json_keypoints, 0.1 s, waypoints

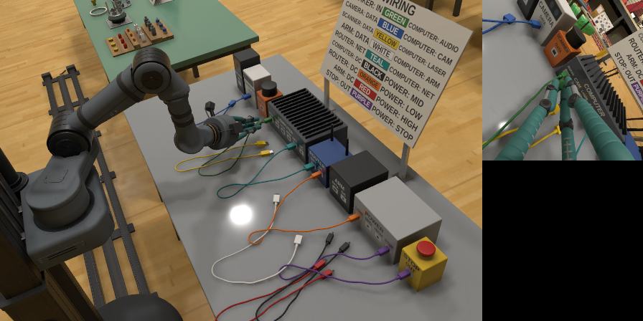R 668 168 67, 82 38 -42, 38 18 91, 16. Base. Camera 241 -908 963, 23 70 -67, 90 -42 -12
{"arm": {"points": [568.9, 122.7, 118.2, 660.9, 165.0, 51.3, 674.6, 171.2, 83.6]}, "base": [0.0, 0.0, 0.000]}

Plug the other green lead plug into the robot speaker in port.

{"arm": {"points": [568.8, 144.5, 133.1, 662.4, 188.0, 70.3, 672.6, 192.7, 94.5]}, "base": [0.0, -0.7, 0.000]}
